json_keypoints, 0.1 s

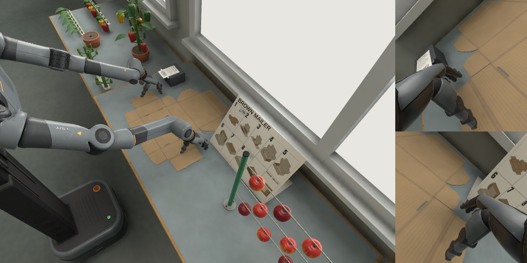R 691 -273 841, -21 0 -98, 98 1 -21, 96, tips 17 -13 122, 29 106 123, 6 107 125, -18 107 121. L 690 189 839, -20 0 -98, -98 0 20, 96, tips 17 13 122, 29 -106 123, 6 -107 125, -18 -107 121. Base. Camera 324 -862 1895, 34 50 -80, 84 -54 2
{"right": {"points": [716.1, -273.7, 958.6, 634.5, -273.4, 853.2, 747.9, -272.8, 829.2], "thumb": [16.9, -12.8, 121.9], "index": [29.1, 106.0, 123.5], "middle": [5.6, 107.0, 124.6], "ring": [-18.0, 106.8, 121.1]}, "left": {"points": [714.2, 188.5, 956.1, 633.0, 188.6, 850.5, 746.5, 188.6, 826.9], "thumb": [16.9, 12.7, 121.9], "index": [29.1, -106.0, 123.5], "middle": [5.6, -106.9, 124.6], "ring": [-18.0, -107.0, 121.0]}, "base": [0.0, 0.0, 0.000]}

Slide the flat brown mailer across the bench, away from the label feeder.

{"right": {"points": [715.9, -273.6, 958.8, 634.3, -273.3, 853.4, 747.7, -272.7, 829.4], "thumb": [16.8, -12.7, 121.9], "index": [29.1, 105.9, 123.5]}, "left": {"points": [714.0, 188.6, 956.4, 632.9, 188.8, 850.7, 746.4, 188.8, 827.1]}, "base": [0.2, 0.0, 0.000]}
